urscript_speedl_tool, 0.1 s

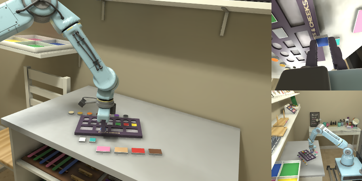R -85 429 748, 0 100 0, 7 0 -100, 23. Camera 478, 4 34 94, 99 -10 0

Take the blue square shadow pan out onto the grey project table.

speedl(in_tool([0.009, 0.102, 0.043, 0.00, 0.00, 0.00]), a=5)
rq_move(255)
